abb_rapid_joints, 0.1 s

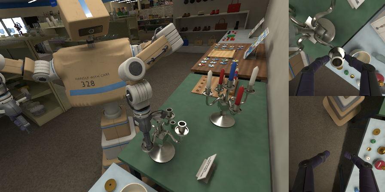R joints 146 52 -122 133 -77 31 114, 288 -326 261, 0 0 -100, 62 78 1, 36, tips 0 -27 146, 0 26 146. L joints 115 12 -116 84 -71 25 -20, 441 166 182, 0 0 -100, 100 -1 0, 39, tips 0 28 146, 0 -28 147. Torso joints 480. Base. Camera 824 133 637, -84 11 -53, 20 97 -12
T_ROB_R: MoveAbsJ [146.0,51.5,-122.3,133.3,-77.4,31.4,114.5], vmax, fine, tool0;
T_ROB_R: g_MoveTo 36.3;
T_ROB_R: Set_thumb [0.0,-26.9,145.7];
T_ROB_R: Set_index [0.0,26.0,146.2];
T_ROB_L: MoveAbsJ [115.0,12.4,-116.4,84.3,-71.0,24.6,-20.0], vmax, fine, tool0;
T_ROB_L: g_MoveTo 39.2;
T_ROB_L: Set_thumb [0.0,28.3,146.1];
T_ROB_L: Set_index [0.0,-27.5,146.9];
Set_torso [479.6];
Set_base [0.0,0.0,0.0];

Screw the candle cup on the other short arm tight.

T_ROB_R: MoveAbsJ [146.2,51.5,-122.3,133.2,-77.5,31.5,114.4], vmax, fine, tool0;
T_ROB_R: Set_index [0.0,26.5,146.1];
T_ROB_L: MoveAbsJ [114.8,12.2,-115.9,83.7,-71.8,24.6,7.0], vmax, fine, tool0;
T_ROB_L: g_MoveTo 39.5;
T_ROB_L: Set_thumb [0.0,28.4,146.2];
